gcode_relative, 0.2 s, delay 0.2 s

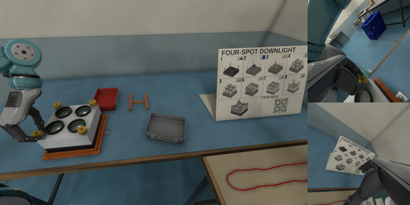R 538 -181 331, 0 0 -100, 100 -1 0, 96, tips 15 -12 123, 21 106 124, 4 106 125. L 238 457 117, 0 0 -100, 89 45 0, 16, tips 15 -29 124, 21 -63 126, 4 -57 125. Base. Camera 202 39 437, 67 35 -66, 46 -89 0

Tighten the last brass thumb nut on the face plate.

T2 G91 G1 X0.0 Y0.0 Z0.0 A0.0 B0.0 C-0.7 S1.2
T2 M100 (index) 0.2 1.7 -1.0
